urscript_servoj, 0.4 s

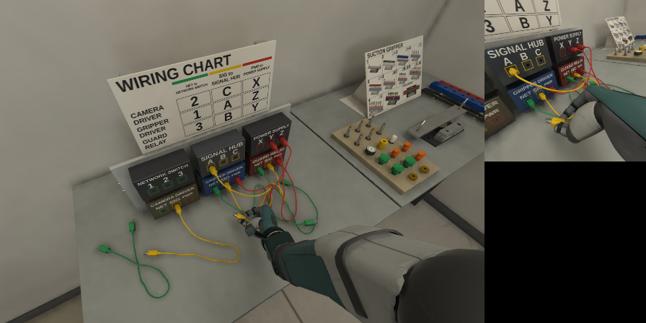R joints -71 22 139 -35 68, 187 487 73, -36 66 -65, 91 39 -11, 0, tips 16 37 124, 16 57 125, 7 45 64. Torso joints 598. Base. Head 53 49. Camera -13 235 698, 40 52 -75, 79 -61 0
servoj([-1.2430, 0.3774, 2.4258, -0.6031, 1.1829])
rq_move(255)
set_thumb([0.016, 0.037, 0.124])
set_index([0.016, 0.057, 0.125])
set_middle([0.007, 0.045, 0.064])
set_torso([0.598])
set_base([0.000, 0.000, 0.0000])
set_head([0.9184, 0.8491])

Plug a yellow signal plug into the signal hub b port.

servoj([-1.2149, 0.2037, 2.3803, -0.2904, 1.4011])
set_thumb([0.020, 0.071, 0.105])
set_index([0.024, 0.022, 0.104])
set_middle([0.007, 0.045, 0.063])
set_base([0.000, 0.000, -0.0003])
